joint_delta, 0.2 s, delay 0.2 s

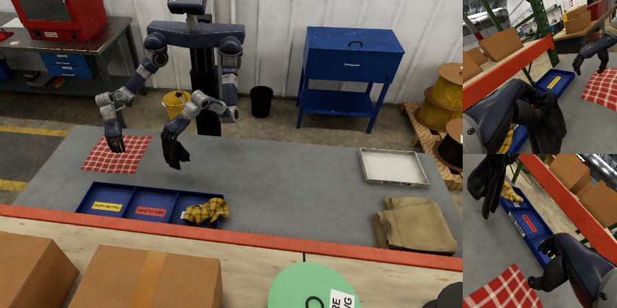R joints 48 53 -48 83 58 -76 -20, 595 -262 164, 12 7 -99, 86 50 14, 60, tips 15 9 124, 21 84 126, 4 84 125, -12 85 122, -27 87 109. L joints 4 52 -21 84 39 -82 5, 594 -5 246, 5 -35 -93, -85 48 -23, 3, tips 17 -44 122, 21 -62 126, 3 -60 125, -12 -57 122, -28 -57 109. Torso joints 593. Base. Camera 1600 467 1183, -70 -12 -70, -16 99 -2

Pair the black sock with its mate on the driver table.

R500500500500500500500501t500499500i500500500m500500500r500501500l500500500 L456546496401489554497497t504468481i499524490m501512495r500501499l500500500 B500500500
